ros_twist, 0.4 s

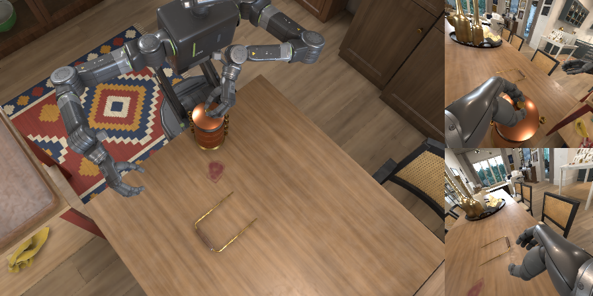R 501 -500 230, 39 69 -62, 87 -49 0, 47, tips 15 16 124, 21 77 125, 4 78 125, -13 78 122, -28 80 110. L 395 -168 221, -9 -76 -64, -99 12 0, 14, tips 15 -32 124, 24 -59 125, 6 -61 125, -10 -43 56, -22 -42 51. Base. Camera 944 -466 1331, -33 21 -92, 54 84 0

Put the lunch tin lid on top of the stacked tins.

right_twist: {linear: {x: 0.000, y: 0.000, z: 0.000}, angular: {x: 0.00, y: 0.00, z: 0.00}}
right_gripper: {position: 0.048}
right_thumb: {thumb_x: 0.000, thumb_y: 0.000, thumb_z: 0.000}
right_index: {index_x: 0.000, index_y: 0.000, index_z: 0.000}
right_middle: {middle_x: 0.000, middle_y: 0.000, middle_z: 0.000}
right_ring: {ring_x: 0.000, ring_y: 0.000, ring_z: 0.000}
right_little: {little_x: 0.000, little_y: 0.000, little_z: 0.000}
left_twist: {linear: {x: 0.000, y: -0.001, z: -0.039}, angular: {x: 0.02, y: 0.00, z: 0.01}}
left_gripper: {position: 0.000}
left_thumb: {thumb_x: 0.000, thumb_y: 0.000, thumb_z: 0.000}
left_index: {index_x: 0.000, index_y: 0.000, index_z: 0.000}
left_middle: {middle_x: 0.000, middle_y: 0.000, middle_z: 0.000}
left_ring: {ring_x: 0.000, ring_y: 0.000, ring_z: 0.000}
left_little: {little_x: 0.000, little_y: 0.000, little_z: 0.000}
cmd_vel: {linear: {x: 0.000, y: 0.000}, angular: {z: 0.000}}
